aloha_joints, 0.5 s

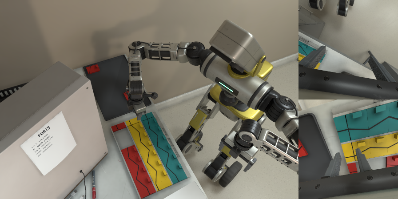R joints 65 61 -62 116 81 -101 70, 393 -271 73, 0 -1 -100, 33 94 -1, 38. L joints 102 60 -76 130 -70 104 -107, 309 209 197, 0 0 -100, 0 100 0, 110. Torso joints 297. Base. Camera 872 309 1176, -42 -44 -80, -72 69 1
[1.775, 1.044, -1.330, 2.269, -1.217, 1.815, -1.860, 1.00, 1.137, 1.069, -1.081, 2.018, 1.422, -1.763, 1.224, 0.34, 0.297, 0.000, 0.000, 0.000]

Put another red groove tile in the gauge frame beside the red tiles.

[1.775, 1.044, -1.331, 2.269, -1.217, 1.815, -1.859, 1.00, 0.996, 1.557, -1.032, 2.249, 1.536, -1.549, 1.030, 0.34, 0.297, 0.000, 0.000, 0.000]
